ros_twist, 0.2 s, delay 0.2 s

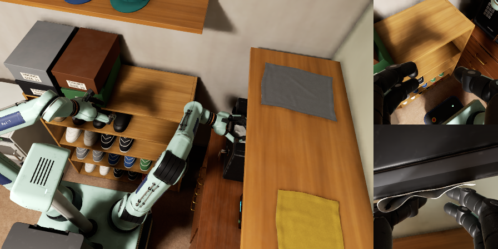R 466 -683 321, 0 -95 -31, 96 -8 25, 28, tips 0 -26 176, 15 25 178, -15 25 178. L 348 -56 472, 56 -32 -77, -50 -87 0, 59, tips 0 42 177, 15 -40 178, -15 -40 178. Camera -247 -433 1398, 54 3 -84, 16 -98 7

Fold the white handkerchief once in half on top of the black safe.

right_twist: {linear: {x: 0.002, y: 0.047, z: -0.006}, angular: {x: 0.00, y: 0.00, z: 0.00}}
right_gripper: {position: 0.029}
right_thumb: {thumb_x: 0.000, thumb_y: 0.000, thumb_z: 0.000}
right_index: {index_x: 0.000, index_y: -0.006, index_z: 0.000}
right_middle: {middle_x: 0.000, middle_y: 0.000, middle_z: 0.000}
left_twist: {linear: {x: 0.000, y: 0.000, z: 0.000}, angular: {x: 0.00, y: 0.00, z: 0.00}}
left_gripper: {position: 0.060}
left_thumb: {thumb_x: 0.000, thumb_y: 0.000, thumb_z: 0.000}
left_index: {index_x: 0.000, index_y: 0.000, index_z: 0.000}
left_middle: {middle_x: 0.000, middle_y: 0.000, middle_z: 0.000}
